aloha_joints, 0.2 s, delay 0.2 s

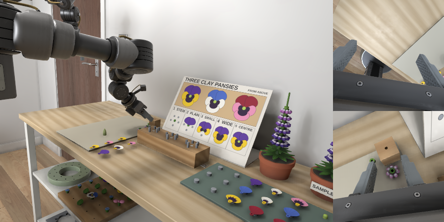R joints 82 20 -105 85 -66 -53 -8, 685 -213 65, 69 -25 -68, -34 -94 0, 46. L joints 125 18 -120 82 -78 35 168, 582 214 316, 0 0 -100, 34 -94 0, 110. Torso joints 709. Base. Camera -183 -893 399, 81 53 -26, 56 -82 6
[2.179, 0.322, -2.099, 1.431, -1.354, 0.610, 2.932, 1.00, 1.438, 0.351, -1.831, 1.489, -1.153, -0.918, -0.135, 0.41, 0.709, 0.000, 0.000, 0.000]

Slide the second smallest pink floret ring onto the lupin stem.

[2.180, 0.323, -2.099, 1.433, -1.354, 0.609, 2.933, 1.00, 1.391, 0.344, -1.872, 1.444, -1.041, -0.936, -0.200, 0.41, 0.709, 0.000, 0.000, 0.000]
